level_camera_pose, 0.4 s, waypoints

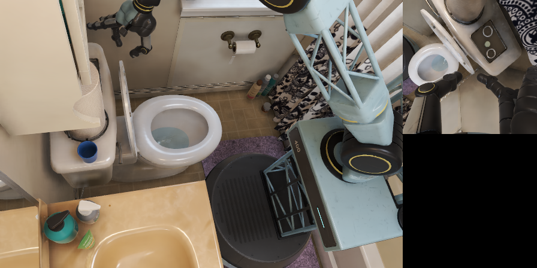R -66 908 695, -25 96 -10, -86 -17 49, 32, tips 0 -29 176, 30 122 159, 0 26 178, -30 115 165. Camera 1017, 18 90 40, 98 -20 0
R483727424475596490414483549032t500500500i500500500m500500500r500500500

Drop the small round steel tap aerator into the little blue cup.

R469736429454586479445491583032i500504497m500501500r500508494
